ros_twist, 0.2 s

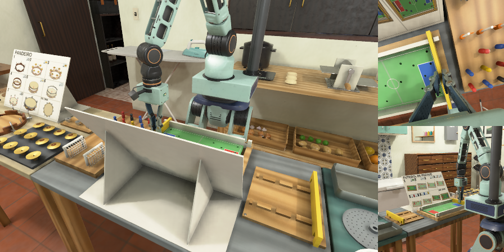R 388 -125 878, 0 0 -100, -1 -100 0, 9. Base. Camera 960 274 1296, -79 -36 -50, -42 91 1

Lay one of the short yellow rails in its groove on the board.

twist: {linear: {x: -0.004, y: 0.000, z: -0.007}, angular: {x: 0.00, y: 0.00, z: 0.00}}
gripper: {position: 0.000}
cmd_vel: {linear: {x: 0.000, y: 0.000}, angular: {z: 0.00}}
